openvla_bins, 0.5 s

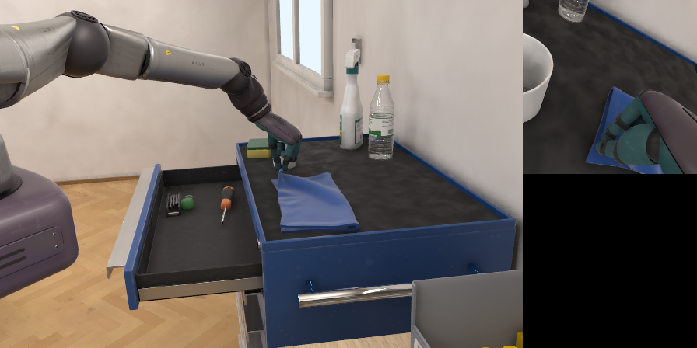R 48 -20 1130, -4 89 45, 99 7 -7, 0, tips 17 39 126, 16 53 126, 7 45 65, -10 42 58, -21 41 53. Camera 445, -4 -95 -32

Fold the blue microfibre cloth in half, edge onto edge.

127 135 131 128 128 128 0 128 128 128 128 128 128 128 128 128 128 128 128 128 128 128
